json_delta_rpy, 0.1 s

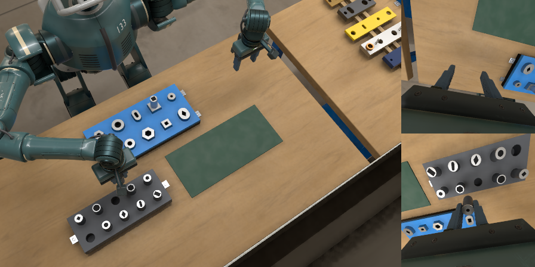R 491 -161 135, 0 -1 -100, 1 -100 1, 24. L 360 379 156, 0 0 -100, 1 -100 0, 60. Base. Camera 882 -210 1253, -31 27 -91, 53 84 6

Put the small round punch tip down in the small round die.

{"right": {"position": {"x": -10.5, "y": 15.2, "z": 0.3}, "rotation": {"roll": 0.1, "pitch": 0.0, "yaw": 0.0}, "grip": 0.00}}
